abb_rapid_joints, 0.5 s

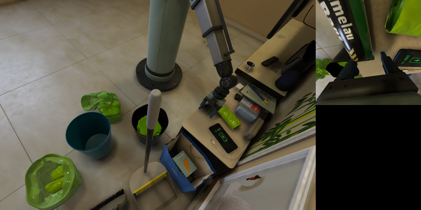R joints -26 57 132 134 -19 -53 82, 675 240 379, 20 -19 -96, 71 71 1, 70. Camera 1148 -126 1097, -57 9 -82, 0 99 11
MoveAbsJ [-25.9,57.5,132.5,133.7,-19.0,-53.3,81.8], vmax, fine, tool0;
g_MoveTo 70.2;

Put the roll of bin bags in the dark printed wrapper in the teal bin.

MoveAbsJ [-27.5,57.0,128.0,129.2,-19.2,-53.7,83.0], vmax, fine, tool0;
g_MoveTo 60.2;
